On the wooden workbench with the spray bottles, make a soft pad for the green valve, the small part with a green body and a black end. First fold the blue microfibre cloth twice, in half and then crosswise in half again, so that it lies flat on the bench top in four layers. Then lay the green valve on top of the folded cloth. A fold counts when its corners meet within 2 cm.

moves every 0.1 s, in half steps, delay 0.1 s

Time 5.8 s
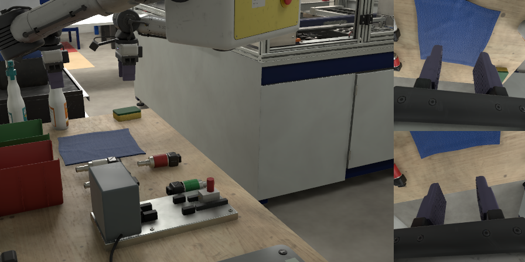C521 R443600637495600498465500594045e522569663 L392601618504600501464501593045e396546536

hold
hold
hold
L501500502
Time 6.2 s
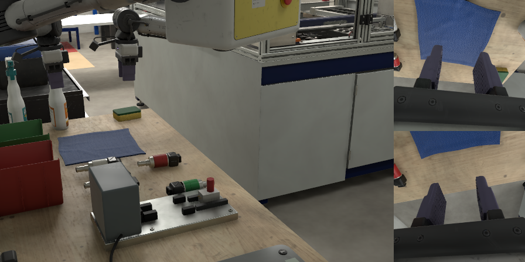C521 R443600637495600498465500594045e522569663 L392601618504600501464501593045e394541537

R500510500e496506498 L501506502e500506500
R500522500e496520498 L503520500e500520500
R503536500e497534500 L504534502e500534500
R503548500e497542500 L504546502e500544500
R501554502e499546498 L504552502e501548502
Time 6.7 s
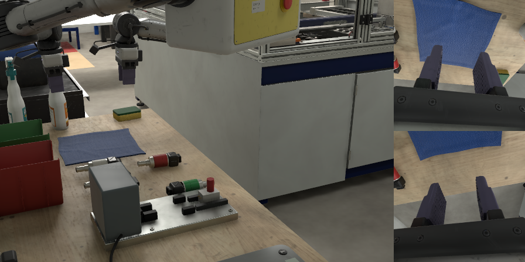C521 R443605637495600498465500594045e522573663 L392605618504600501464501593045e394545537

R500552500e498546497 L503550500e501546502
R500546500e496542498 L503544500e500544500
R500544500e497542500 L502542503e500542500
R501544502e497542500 L502542503e500542500
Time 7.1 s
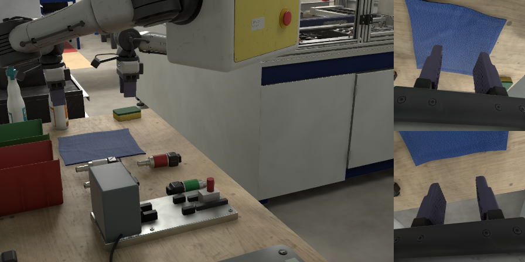C521 R443615637495600498465500594045e522582663 L392615618504600501464501593045e395554537

R503542500e497542500 L504538502e500540500
R500540500e496540501 L503536500e499540498
R500542500e494542499 L501540502e500542500
R500546500e496544498 L501542502e500544500
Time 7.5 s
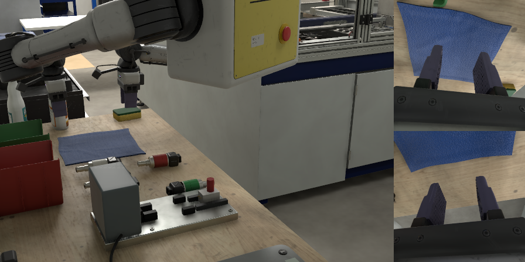C521 R443624637495600498465500594045e522591663 L392624618504600501464501593045e395563537

R501544502e496544498 L504542502e500542500
R501542502e497542500 L504540502e500540500
R501540502e496540501 L504538502e500540500
R500534500e496538501 L503532500e499538498
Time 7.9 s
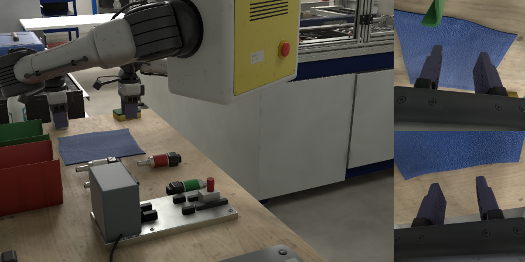C521 R443633637495600498465500594045e522600663 L392633618504600501464501593045e395572537

R500524500e494530502 L503520500e496528498
L501508502
hold
hold
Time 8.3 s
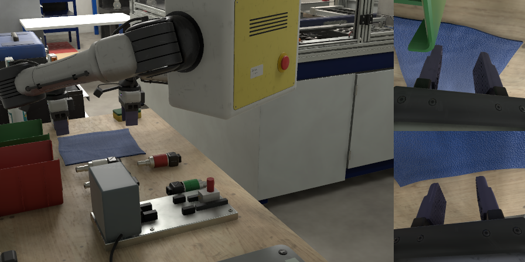C521 R443638637495600498465500594045e522607663 L392638618504600501464501593045e394578537

hold
R502506499 L503504500
R502528499 L503524500501502502500
R500550497 L503548498
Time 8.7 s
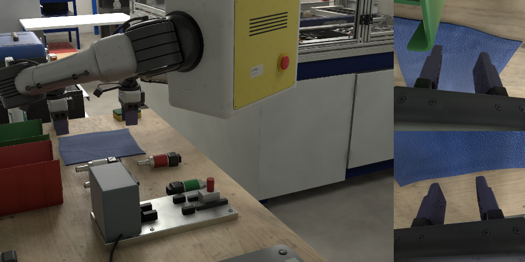C521 R443638637495600498465500594045e521606663 L392638618504600501464501593045e394578537

R502562496501498494500 L505560496501502502500
R500560497 L505556496
R499548498 L503542500
R498536501 L504530502
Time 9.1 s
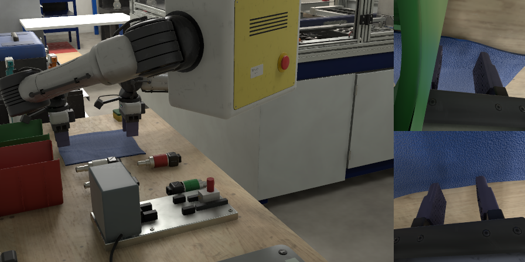C521 R443649637496600498464500593045e523610661 L391649617504600501463500593045e396584537

R501524502 L504520502
R501516502 L504512502
hold
hold
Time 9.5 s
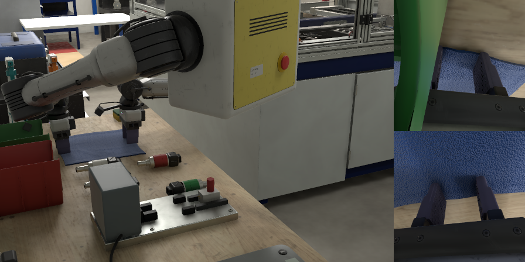C521 R442654637495600498464500593045e523611660 L391654617504600501463500593045e398586538

R501506502501498492490 L506506501501504502490
R501508502501498492490 L506508501501504502490
R500506500501500492490 L506506501501504502490
hold
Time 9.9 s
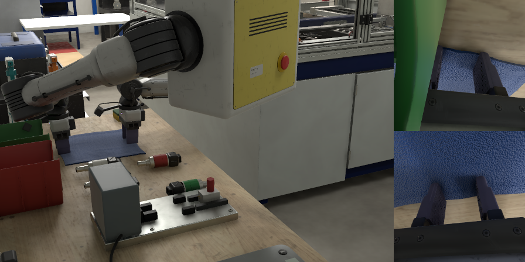C521 R442654637495600498463500593044e523611660 L391654617504600501463500593045e398586538

R502506499501500492490
R503508500501500492490 L508508501501504502490
R503508500501500492490 L508508501501504502490
R503508500501500492490 L508508501501504502490
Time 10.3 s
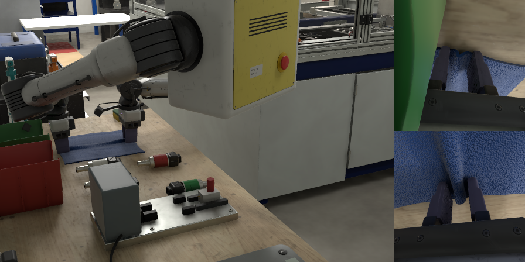C521 R442654637496600498463500593022e523611660 L391654617503600502463500593027e398586538

R504508499501500492490 L510508500501504502490
R504508499501500492492 L510508500500504500491
R504508499501500492494 L510508500500504500491
R504508499501500492495 L510508500501504502495
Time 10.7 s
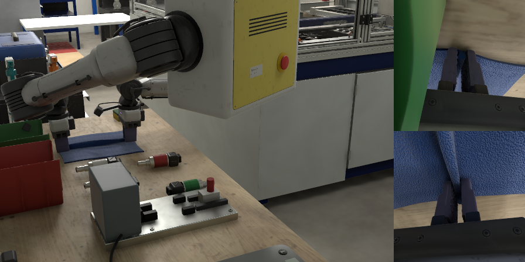C521 R442654637495600498463500593010e523611660 L391654617504600501463500593009e398586538

R503508498501500492495
R504508499501500492495
R504504499 L510506500
R503490498 L512490499
R503468498501502492500 L513468500500506500490
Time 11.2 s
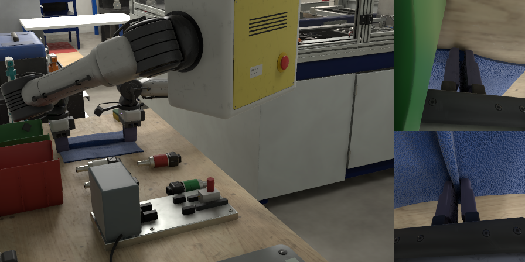C521 R442654637495600498463500593009e523611660 L391654617504600502463500593006e398586538

R500442500501502492500 L511440504e485466496
R495420506 L504416509e482454499
R490408513e466444528 L501402514e483448500
R489406516e464418542 L500400517e488450507
